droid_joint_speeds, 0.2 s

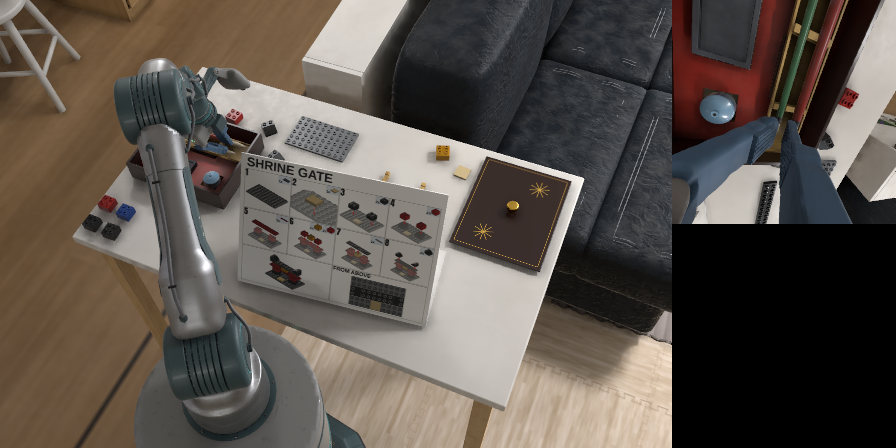R joints -15 46 92 -20 34 143, 654 120 72, 24 -14 -96, 89 -36 28, 9. Torso joints 113. Base. Camera -457 -317 1376, 56 10 -82, 7 -100 -7

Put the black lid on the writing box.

[0.00, -0.04, -0.01, 0.03, 0.05, -0.03, 0.89, 0.000, 0.000, 0.000, 0.00]
